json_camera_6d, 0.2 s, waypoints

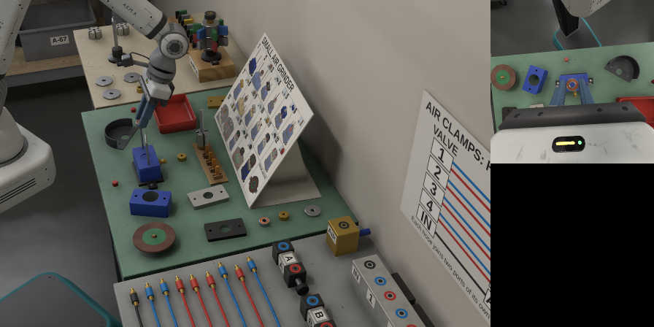R -260 -112 1684, -40 80 45, -32 -58 75, 25. Base. Camera 1128, 1 -79 -62
{"arm": {"position": [-0.260, -0.112, 1.684], "rotation": [-0.860, -0.151, -0.488, -0.320, -0.584, 0.746], "gripper": 0.025}, "base": [0.000, 0.000, 0.000]}

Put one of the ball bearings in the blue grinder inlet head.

{"arm": {"position": [-0.260, -0.104, 1.692], "rotation": [-0.860, -0.151, -0.488, -0.321, -0.584, 0.746], "gripper": 0.013}, "base": [0.000, 0.000, 0.000]}
